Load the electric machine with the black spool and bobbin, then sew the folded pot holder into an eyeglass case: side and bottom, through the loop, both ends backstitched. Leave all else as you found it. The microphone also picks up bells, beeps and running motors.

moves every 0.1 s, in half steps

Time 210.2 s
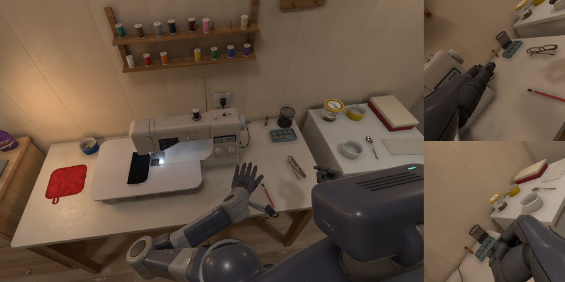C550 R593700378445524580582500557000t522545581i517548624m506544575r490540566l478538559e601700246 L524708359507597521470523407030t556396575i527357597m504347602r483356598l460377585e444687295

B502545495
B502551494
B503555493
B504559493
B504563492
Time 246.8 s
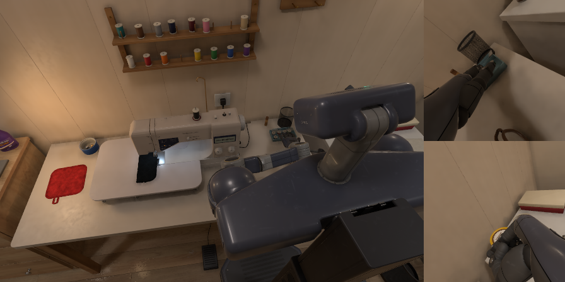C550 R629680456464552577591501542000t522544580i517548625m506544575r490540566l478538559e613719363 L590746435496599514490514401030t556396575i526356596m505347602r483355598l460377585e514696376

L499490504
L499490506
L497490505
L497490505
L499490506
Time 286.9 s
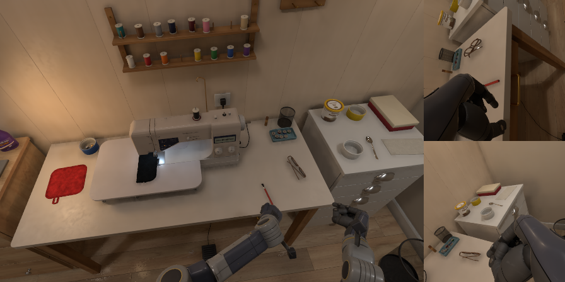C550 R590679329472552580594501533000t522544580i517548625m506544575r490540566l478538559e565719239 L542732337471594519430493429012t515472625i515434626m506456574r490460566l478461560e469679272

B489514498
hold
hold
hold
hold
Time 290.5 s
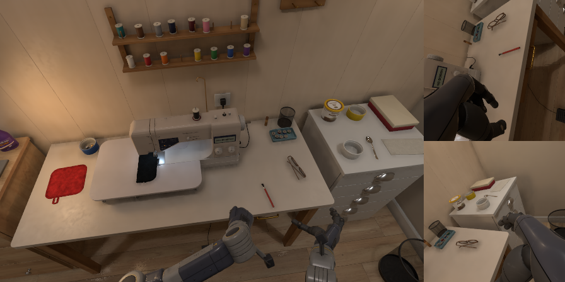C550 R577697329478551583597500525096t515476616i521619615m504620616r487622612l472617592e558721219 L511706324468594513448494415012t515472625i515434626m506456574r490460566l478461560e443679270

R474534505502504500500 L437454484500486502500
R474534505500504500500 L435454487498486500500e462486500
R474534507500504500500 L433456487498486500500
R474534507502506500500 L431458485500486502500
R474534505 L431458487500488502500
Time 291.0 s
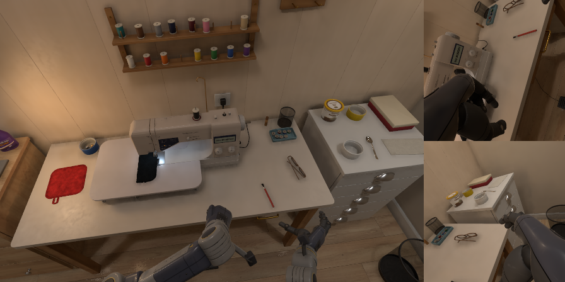C550 R570707332482550585598500521096t515472614i521621614m504622615r487622612l472618592e558722215 L493694320466594508459493409012t515472625i515434626m506456574r490460566l478461560e432676269

R476532505502504500500 L433458489498488500500
R478532505500504500500 L433460489498488500500
R478532505500504500500 L433466489500490500500e460486490
R478530505502504500500 L436470491500490500500
R480526505502504500500 L438472492500490502500
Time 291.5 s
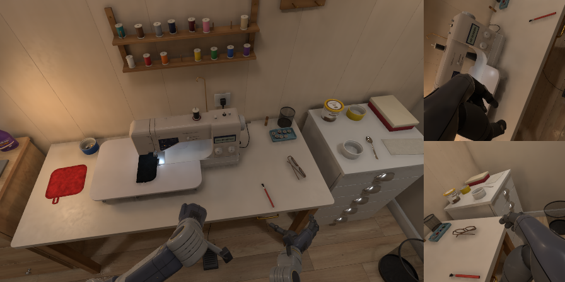C550 R564715333485549586598500518096t515472614i521621614m504622615r487622612l472618592e558722214 L476685317466594505468493405012t515472625i515434626m506456574r490460566l478461560e422674266

R482524503500504500500 L442474494500490502500
R484524503500504500500 L444476494500492500500
R486522503 L448478494500492500500e465482485
R486520503500502500500 L452480496500492500500e459470486
R484520503500502500500 L456482496500492500500e457466484
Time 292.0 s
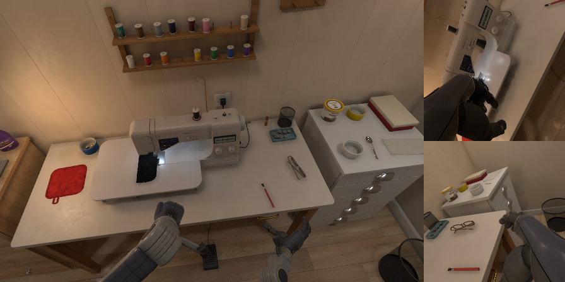C550 R559723335488549586599500514096t515472614i521621614m504622615r487622612l472618592e558722215 L459678316465594502477493403012t515472625i515434626m506456574r490460566l478461560e412670262

R486520505502502500500 L458486498500494500500e459466482
R488518504502504502500 L458486498500494500500e461466480
R488516502 L460486496500494500500e463468479
R492510498 L474490495e475478485
R498504498 L490494496
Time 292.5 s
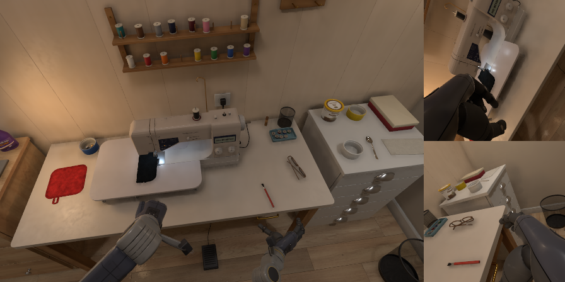C550 R556727336490548587599500512096t515472614i521621614m504622615r487622612l472618592e558722216 L449675315465594500482493402012t515472625i515434626m506456574r490460566l478461560e402662256

hold
hold
hold
hold
R502498498
R504500498 L502500498
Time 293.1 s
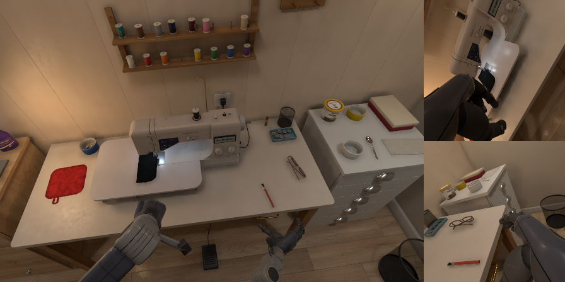C550 R556727336489548587599500512096t515472614i521621614m504622615r487622612l472618592e558722216 L448674315465594500482493402012t515472625i515434626m506456574r490460566l478461560e402661256

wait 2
L502498498
hold
R500500498 L502500496
R500508498e500510504 L500508498e502508502
R500520498e500522504 L500520498e502520502
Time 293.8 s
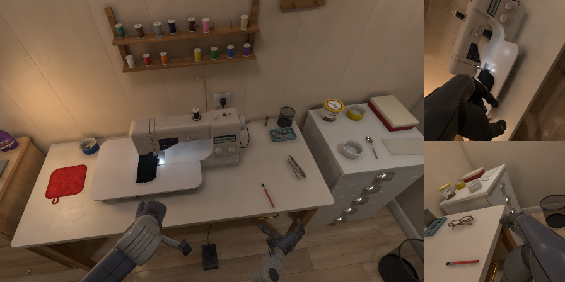C550 R556729336490548587599500512096t515472614i521621614m504622615r487622612l472618592e558722216 L449676315465594500482493402012t515472625i515434626m506456574r490460566l478461560e402662256

R502532498e500534504 L500532498e502532502
R502540498e500540502 L500542498e502542502
R500550498e498542500 L500550498500498500500e502548500
R500550498e498540502 L502548498e502546500
R500542498e500540502 L502542498500500500500e502542500
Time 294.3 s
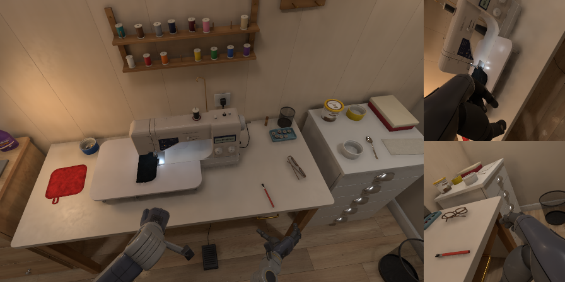C550 R556741336489548587599500512096t515472614i521621614m504622615r487622612l472618592e558733216 L449688315465594499483493402012t515472625i515434626m506456574r490460566l478461560e402674256

R502538498e500540504 L502538498e500540500
R500538498e500540504 L500538498e500540500
R502540500e500540504 L500540498e500540500
R500540500e498540504 L500540498e500542500
R500538498e498540504 L502540498e502540500
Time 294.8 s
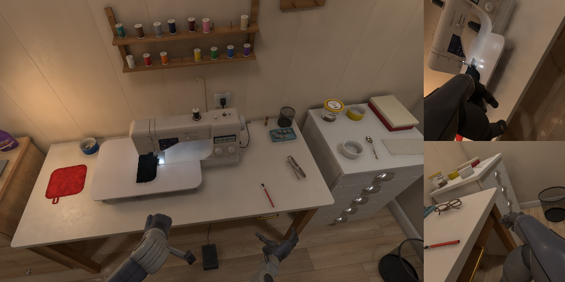C550 R556753336489548587599500512096t515472614i521621614m504622615r487622612l472618592e558744216 L449700315465594499483493402012t515472625i515434626m506456574r490460566l478461560e402685256

R500536498e500540502 L502538496e502540502
R502536498e500540504 L502534496e502538502
R500538498e500540504 L500538498e500540500
R502538498e498540504 L500540500e500540500
R500538498e498540504 L500538498e500540502
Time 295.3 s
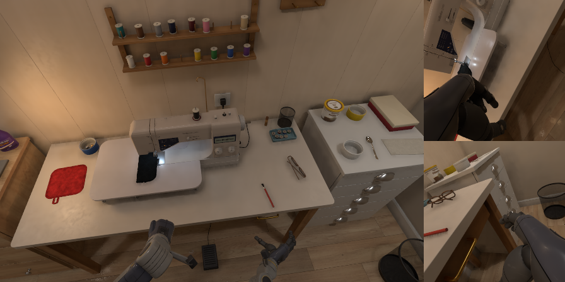C550 R556764336490548587599500512096t515472614i521621614m504622615r487622612l472618592e558755216 L449711315465594499483493402012t515472625i515434626m506456574r490460566l478461560e402696256

R500532498e500540504 L502532498e502536504
R502522498e500536506 L502522498e502528504
R502510500e498520506
hold
hold
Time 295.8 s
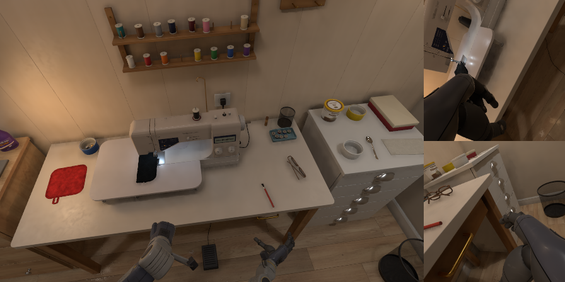C550 R556768336489548587599500512096t515472614i521621614m504622615r487622612l472618592e558763216 L449715315465594499483493402012t515472625i515434626m506456574r490460566l478461560e402702256

hold
hold
R500502508t501502501i500499501m500499501r500498501l500499500
R499502518t501504502i500498501m500499500 L500500498
R499502526t500501500i500499500m500501500r500499501
R499504530t500499500i500499500m500500501
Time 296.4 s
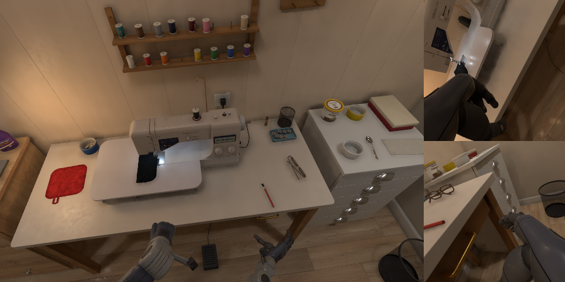C550 R556769340489548587599500512096t515475615i521619615m504621616r487621613l473614595e558762220 L449715315465594499483493402012t515472625i515434626m506456574r490460566l478461560e402702256

R499504536t500499500
R500506538
R499504536500500498500m500499500
R499502534
R497500528
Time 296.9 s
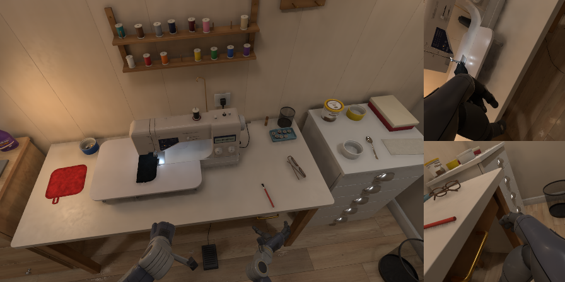C550 R556770349490548587599499512096t515474615i521619615m504620617r487621613l473614595e557761229 L449715315465594499483493402012t515472625i515434626m506456574r490460566l478461560e402702256

R499500522
R500500512
hold
hold
R500500498
R500500504
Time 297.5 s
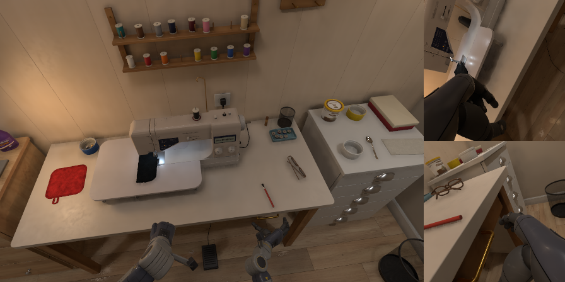C550 R555770353490548587599499512096t515474615i521619615m504620616r487621613l473614595e556761232 L449715315465594499483493402012t515472625i515434626m506456574r490460566l478461560e402702256

R498500508
R498500510
R498500510
R500498510500502502500
R500498510
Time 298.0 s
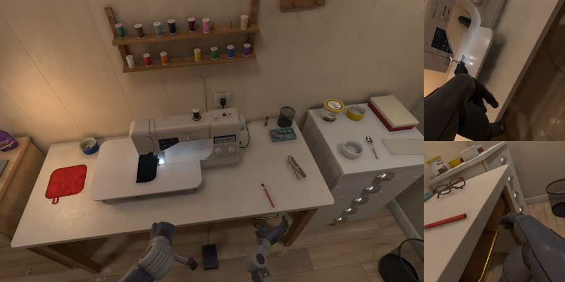C550 R555771356490548587599500512096t515474615i521619615m504620616r487621613l473614595e556760236 L449715315465594499483493402012t515472625i515434626m506456574r490460566l478461560e402702256

R500498510
R500498508
R500498508
R498500510
R498500510
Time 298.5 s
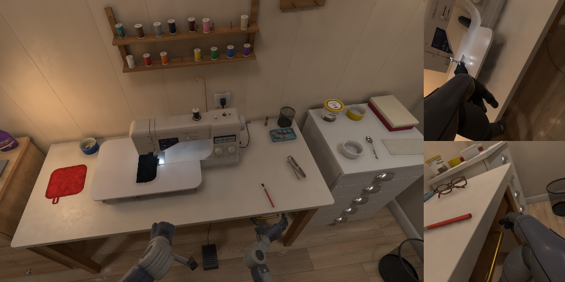C550 R555771359490548587599500511096t515474615i521619615m504620616r487621613l473614595e555759239 L449715315465594499483493402012t515472625i515434626m506456574r490460566l478461560e402702256

R500498508
hold
hold
hold
Rt500505503i500495504m500493505r500492505l499493506
Rt500512507i500490507m500488508r500488508l499489508
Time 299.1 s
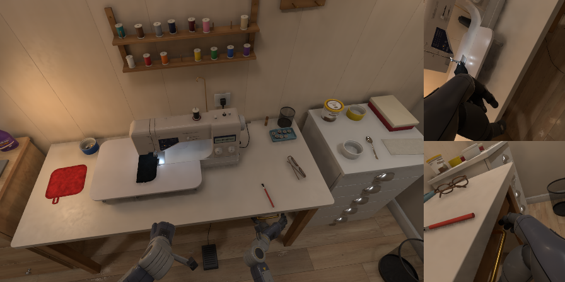C550 R555771361490548587599500511096t515477617i521617617m504616619r487617616l472609599e555759240 L449715315465594499483493402012t515472625i515434626m506456574r490460566l478461560e402702256

Ri500490507m500488507r500488507l500489507
Rt500508504i500489506m500488504r500488504
Rt500506503i500488504m500490502r500494502l500498501
Rt501501501i500497502m500497501r500496501
Rt501504501m500499500r500496500
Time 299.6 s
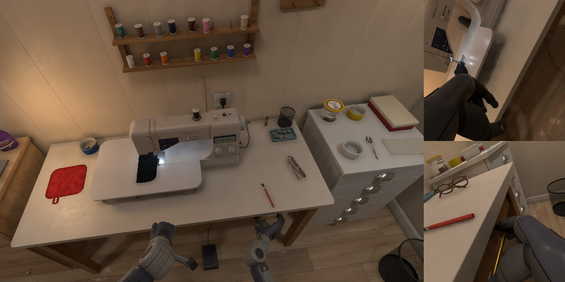C550 R555770360490548587599500511096t515485622i521606624m504601626r488604622l473598606e555759240 L449715315465594499483493402012t515472625i515434626m506456574r490460566l478461560e402702256

Rt500518504i500493502m500497500
Rt500531505i499486504m500492500
R502502498498500500500t499534505i499482505m500492501
Ri499479505m501489500r500499500l499501500
Rt496532503i498474506m502490500r500496500l500498501
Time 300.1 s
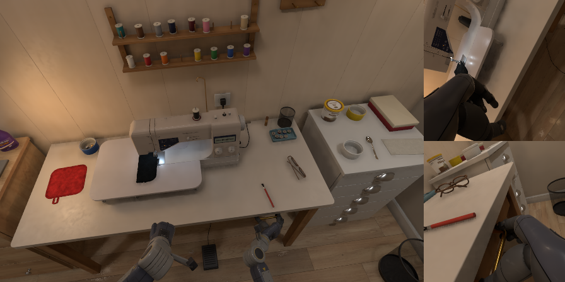C550 R554770360490549587599501511095t517492624i523607624m503596626r488599622l472598606e555759240 L448715315465594499483493402012t515472625i515434626m506456574r490460566l478461560e402702256

Rm502492500r500496500l500498501
Rt495531503i497477505m502495500
Rt495530503i497481504m502497500
Rt495527503i497484504
R504506498t499526504i496487503m502496500
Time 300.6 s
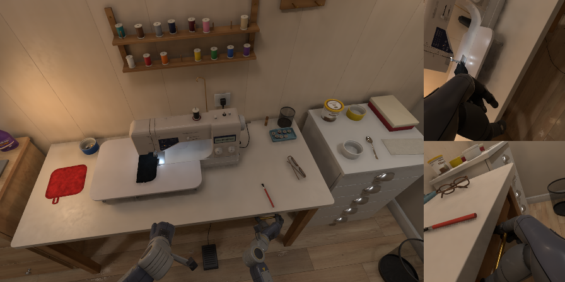C550 R554770360490548587599500511089t516493625i525597627m501597625r488596622l472596607e555759240 L448715315465594499483493402012t515472625i515434626m506456574r490460566l478461560e402702256

R508506496
R508506494t500525503i495491501m503493500
R508506492t499530503i495489502m503492500
R510506488t498531503i495488502m503491500
R509506484
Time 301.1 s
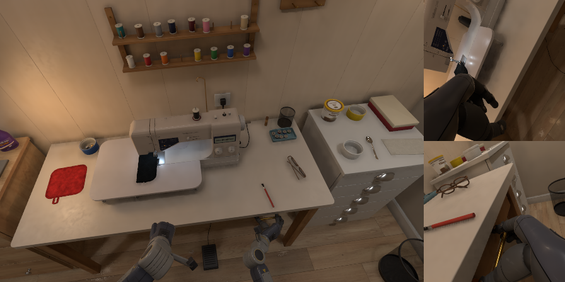C550 R554770359489548587599500512088t517494625i526597627m501597625r488596622l472596607e555759238 L448715315465594499483493402012t515472625i515434626m506456574r490460566l478461560e402702256

R509506484
R509506484
R509506486
hold
Rt496529502i494485502
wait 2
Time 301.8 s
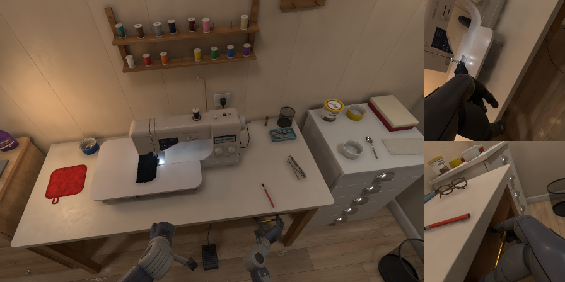C550 R554770357490548587599500512088t517495625i526598627m501597625r488596622l472596607e556760236 L448715315465594499483493402012t515472625i515434626m506456574r490460566l478461560e402702256

R510506492t499530502i495487502m503492500
R511506484t499528502i495488502
R511506476t499526502i495489502m503493500
R513504473t498524502i495490502
R513504473t498523503m503494500
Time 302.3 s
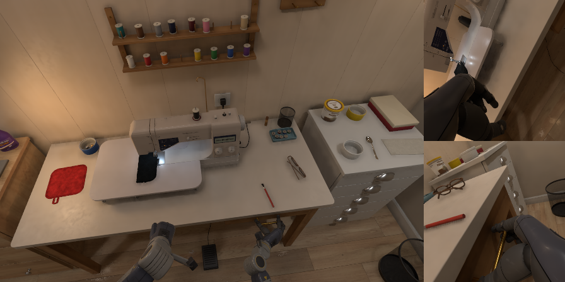C550 R554770353489548587599500512088t518495625i526599627m501598625r488596622l472596607e556761232 L448715315465594499483493402012t515472625i515434626m506456574r490460566l478461560e402702256

R513504471t498522502i495491501
R511504470t498524502i495490501
R511504468t498529502i495488502m503492500
R511504466t498526502i494488502
R513504463t498522502i494490502m503493500
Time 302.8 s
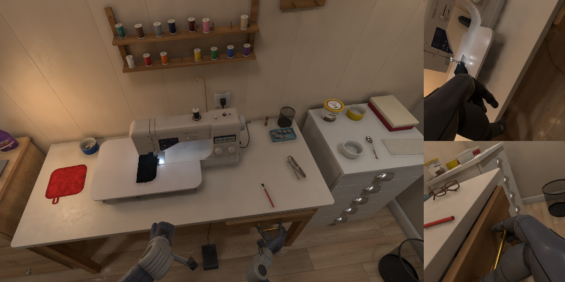C550 R555770347489548587599500512088t518495625i527599626m501598625r488596622l472596607e557762226 L449715315465594499483493402012t515472625i515434626m506456574r490460566l478461560e402702256

R512504461t498520502i494491502m503494500
R512504459t498518502i494492501m503495500
R512504459496504500500t498517502i495493501
R512504457t498519502i495492501m503494500
R510504458t498518502m503495500
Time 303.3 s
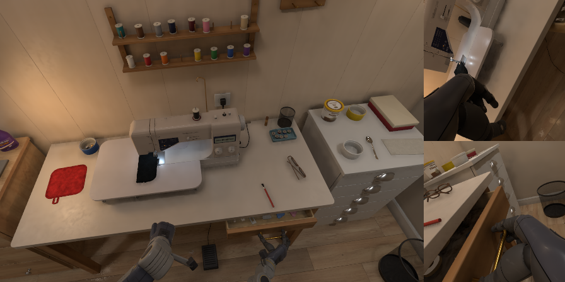C550 R556770336490549587599500511089t518495625i527599626m501598625r488596622l472596607e558762216 L449715315465594499483493402012t515472625i515434626m506456574r490460566l478461560e402702256

R510504458t498516502i494494501
R510504458t498514502m503496500
R510504458t498512502i494495501
R510504460t498511502i494496501
R510504462m503496500
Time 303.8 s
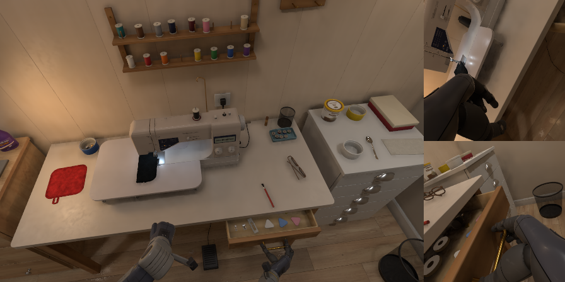C550 R557770326490549587599500511089t517495625i527599626m501598625r488596622l472596607e560762206 L449715315465594499483493402012t515472625i515434626m506456574r490460566l478461560e402702256

R509504464
R509504466t498514502i494495501m503495500
R509504468t498516502i494493501
R509504468t498517502
R507504470t498518502i494491501m503493500r500498500l500499501
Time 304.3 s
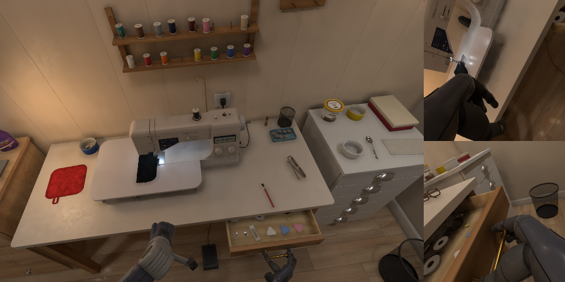C550 R558770318490549587599500512089t517495625i527600626m501598625r488596622l472596607e561760198 L449715315465594499483493402012t515472625i515434626m506456574r490460566l478461560e402702256

R507504474t498517502
R507502476t498515502i494492501
R507502476t498514502m503494500
R505504482t498512502i494494501
R506504490t498511502i494495501m503495500
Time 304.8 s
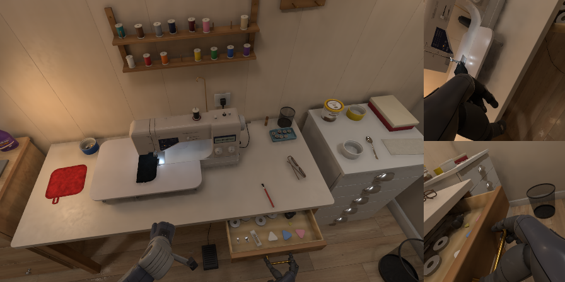C550 R559770312490549587599500511089t517495625i527600626m501598625r488594622l472595607e562758192 L449715315465594499483493402012t515472625i515434626m506456574r490460566l478461560e402702256

Rt498509501
Ri494496501m503496500
hold
R504502492t498508502
R506502488t498506502i494498501
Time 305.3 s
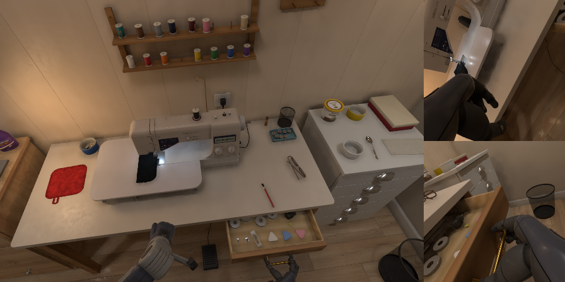C550 R559770312490549587599500511090t517494625i527599626m501598625r488594622l472595607e562758192 L449715315465594499483493402012t515472625i515434626m506456574r490460566l478461560e402702256

R505502486t498505501i494499500m503497500
R505502486t498509502i494496501m503496501
R505502484t498517502i495492501m503494500
R503502484t499528503i495488502m503491500
R503504486t499532502i495487502m503490500
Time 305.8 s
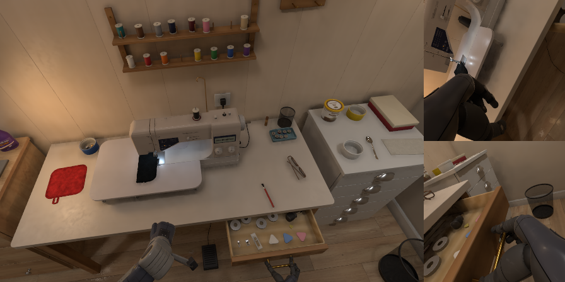C550 R560770309490549587599500511088t517494625i526598627m501597625r488594622l472595607e563757189 L449715315465594499483493402012t515472625i515434626m506456574r490460566l478461560e402702256

R503504486
R505504484t498529502i494490501
R502500500500500500500t496520501i499502499m502496500
R504500506t496516501i499506499m502499500
Rt496516501i499505499m502497500r500498500l500499501
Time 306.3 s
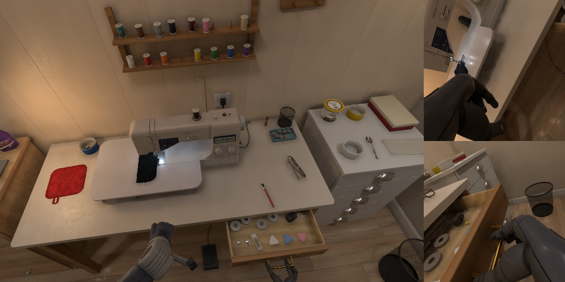C550 R558770307489549586599501512071t519502627i521583629m502592625r488594622l472595607e563757188 L448715315465594499483493402012t515472625i515434626m506456574r490460566l478461560e402702256

Ri499504499m502497500
Ri499504499r500499500
hold
Rt497511500i500507498m502498500
R508500510t496505500i500510498m502500500
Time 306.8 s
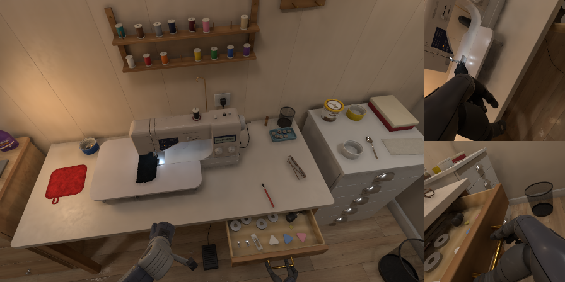C550 R558770307489549586599502512071t519502626i521584629m502592625r487593622l473592608e563757188 L448715315465594499483493402012t515472625i515434626m506456574r490460566l478461560e402702256

R507500518t496502500i500511497m502501500
R507500524t496500500i500511497m503502500
R505500524t497499500
R503498524t498499500i499509498
R503498526t499499500m502503501
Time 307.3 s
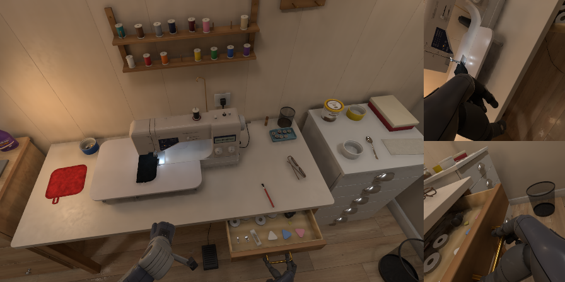C550 R558771313489549586599502511080t516497625i522592628m502592625r487593622l473592608e562759193 L449715315465594499483493402012t515472625i515434626m506456574r490460566l478461560e402702256

R503496530
R503496532t499504500i499503498m502501500
R501496534t500510501i500499499m503498499
R501496536t500518502i499496500m503496500
R502496538t500515502i499498499m503497500
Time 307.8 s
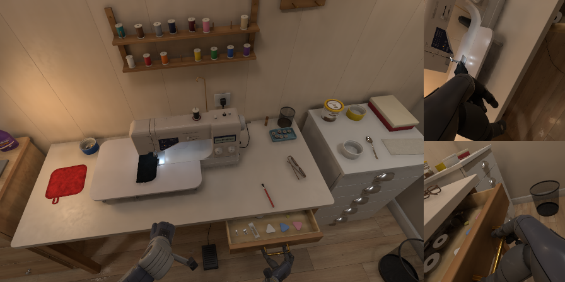C550 R557771322489549586599502512078t515498625i521588629m501593625r487593622l473592608e560761202 L449715315465594499483493402012t515472625i515434626m506456574r490460566l478461560e402702256

R504496538t500509501i500503498m502498500r500499500
R506496540t500505501i500507498m503499500
R506496540t500503500i500508497m503500500
R506496542t500502500i500509497
R504496542t499501500m502501500
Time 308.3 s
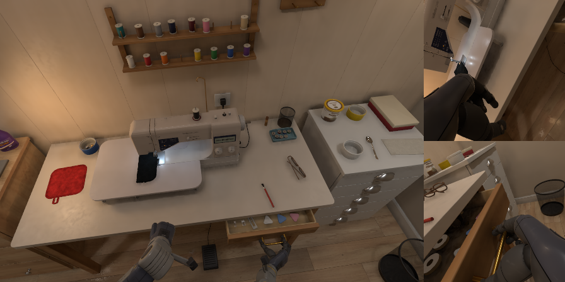C550 R556771333489550586599502512084t516495625i522594626m502593625r487592622l473592608e559762212 L449715315465594499483493402012t515472625i515434626m506456574r490460566l478461560e402702256

R504494540t499501501i499505499
R504494540
R503496538t500501500
R505496536
R505496534m503500501
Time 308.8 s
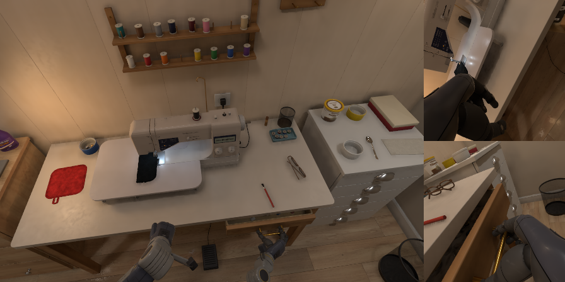C550 R555771343489549586599501512086t515493624i521592627m502595625r487592622l473592608e557762222 L449715315465594499483493402012t515472625i515434626m506456574r490460566l478461560e402702256

R505496532i500506499
R505496530
R505496528
R505496526t500502501
R505496524
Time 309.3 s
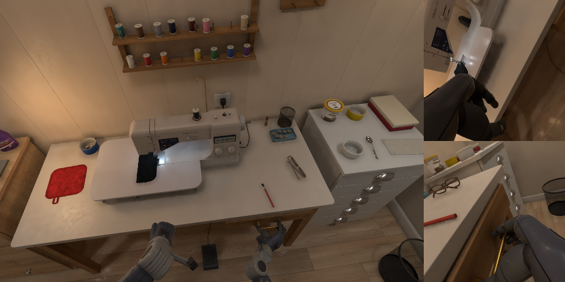C550 R555771350489549586599501512087t515492624i521592627m503596625r487592622l473592608e556761229 L449715315465594499483493402012t515472625i515434626m506456574r490460566l478461560e402702256

R505496524
R507496522t500505501i500506499
Rt500510502i500504499m501497500
R508496504t500513502i500502499m501496500
Rt499510502i500503499
Rt499507501i500504499m502498500
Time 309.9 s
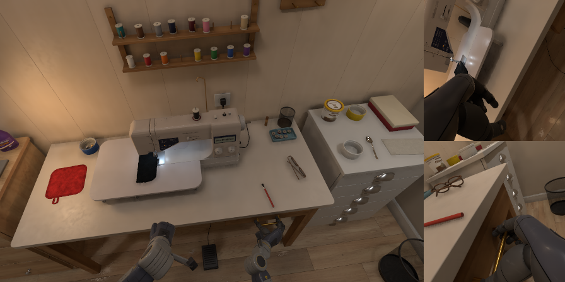C550 R554771354489549586599501512085t515494624i521592627m502595625r487592622l473592608e556761233 L449715315465594499483493402012t515472625i515434626m506456574r490460566l478461560e402702256

R508496502t500504501i500506499
R508496504t500503501m502499500
R508494508i500507499
R508494512t500503501
R508496512
R506496510
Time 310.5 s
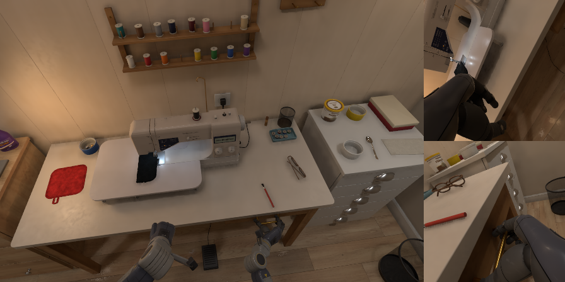C550 R554771356489549586599502512087t516491624i520591627m502596625r487592622l473592608e556760235 L449715315465594499483493402012t515472625i515434626m506456574r490460566l478461560e402702256

R506496510t500507501
R506496510t500509502i500506499
R506496510t499507501m501498500
R506496510t499505501
R506496510t499503501
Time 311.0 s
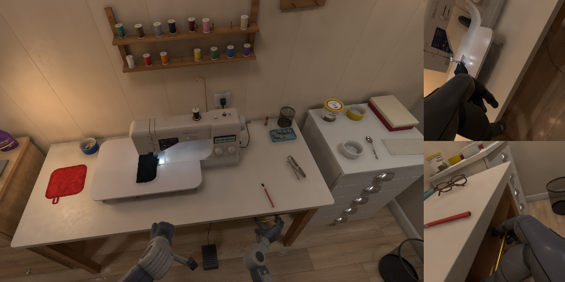C550 R553771358489549586599501512086t515494625i520592627m502596625r487592622l473592608e555759237 L449715315465594499483493402012t515472625i515434626m506456574r490460566l478461560e402702256

R506496510i501506499
R506496512t500503501i501507499
R508496512
R508496512t499508501i501505499
R508496510t499511502i501504499m502497500
